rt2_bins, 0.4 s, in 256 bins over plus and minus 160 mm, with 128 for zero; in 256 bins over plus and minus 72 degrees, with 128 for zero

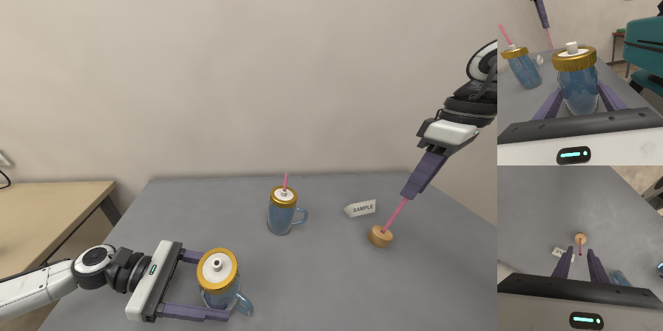R 404 -435 202, 0 0 -100, -38 93 0, 36. L 318 15 52, -17 -95 -26, -99 17 0, 80. Base. Camera 159 -11 462, 83 -11 -54, -13 -99 0

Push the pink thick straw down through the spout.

0 130 129 112 129 128 128 215 128 128 128 128 128 128 112 128 128 128
